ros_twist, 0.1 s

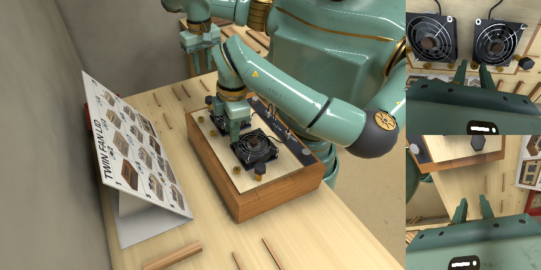R 359 -249 203, 0 0 -100, 96 -26 0, 29. L 482 -8 170, 1 0 -100, 47 88 1, 29. Base. Camera 843 323 660, -44 -55 -71, -74 67 -6

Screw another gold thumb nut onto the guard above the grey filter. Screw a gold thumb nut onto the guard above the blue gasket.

right_twist: {linear: {x: 0.121, y: 0.136, z: -0.019}, angular: {x: 0.00, y: -0.04, z: 1.71}}
right_gripper: {position: 0.029}
left_twist: {linear: {x: 0.008, y: 0.008, z: 0.069}, angular: {x: 0.00, y: 0.04, z: 1.35}}
left_gripper: {position: 0.029}
cmd_vel: {linear: {x: 0.000, y: 0.000}, angular: {z: 0.00}}
